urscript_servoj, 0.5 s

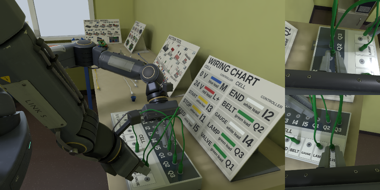R joints -2 35 0 127 15 -20 -39, 492 -148 872, 62 19 -76, 29 -96 0, 11. L joints 19 81 63 68 -49 53 -56, 596 -58 871, 2 -70 -71, -100 -3 0, 11. Torso joints 508. Base. Camera 386 -538 1267, 23 88 -42, 97 -26 0
servoj([-0.0271, 0.6061, -0.0086, 2.2114, 0.2693, -0.3551, -0.6809]) # right
rq_move(230) # right
servoj([0.3375, 1.4176, 1.0961, 1.1862, -0.8552, 0.9167, -0.9846]) # left
rq_move(230) # left
set_torso([0.508])
set_base([0.000, 0.000, 0.0000])

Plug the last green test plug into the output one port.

servoj([0.0115, 0.6306, 0.0205, 2.2089, 0.2283, -0.3825, -0.6679]) # right
rq_move(255) # right
servoj([0.3455, 1.4317, 1.1006, 1.1722, -0.8522, 0.9154, -1.0100]) # left
rq_move(255) # left
set_base([0.000, 0.000, -0.0002])
